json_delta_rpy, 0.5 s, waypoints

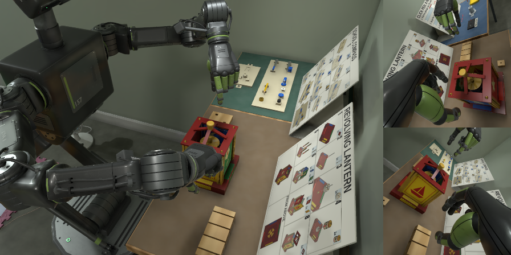R 577 -209 986, 12 20 -97, 4 98 21, 41, tips 15 19 124, 24 75 126, 7 75 125, -10 40 66, -22 39 60. L 522 63 1032, 4 -6 -100, -53 84 -7, 36, tips 15 -11 124, 15 -82 125, 7 -43 75, -10 -40 66, -22 -39 59. Base. Camera 747 -643 1540, -30 70 -65, 92 38 -2

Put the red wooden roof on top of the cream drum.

{"right": {"position": {"x": -0.1, "y": 0.2, "z": 0.4}, "thumb": {"thumb_x": 0.1, "thumb_y": 0.1, "thumb_z": 0.0}, "index": {"index_x": 0.0, "index_y": -0.2, "index_z": 0.0}, "middle": {"middle_x": 0.0, "middle_y": -0.4, "middle_z": 0.0}, "ring": {"ring_x": 0.0, "ring_y": 0.2, "ring_z": -0.1}, "little": {"little_x": 0.3, "little_y": 0.0, "little_z": -0.4}}, "left": {"position": {"x": -4.7, "y": 52.6, "z": 2.1}, "rotation": {"roll": -2.0, "pitch": -1.1, "yaw": -7.3}, "grip": 0.45, "thumb": {"thumb_x": -0.3, "thumb_y": 4.9, "thumb_z": 0.0}, "index": {"index_x": 0.0, "index_y": -4.0, "index_z": 0.0}, "middle": {"middle_x": 0.0, "middle_y": -0.4, "middle_z": -0.7}, "ring": {"ring_x": -0.1, "ring_y": 0.1, "ring_z": -0.7}, "little": {"little_x": 0.2, "little_y": 0.0, "little_z": 0.0}}, "base": {"forward": 0.1, "left": 0.1, "turn_left": 0.0}}
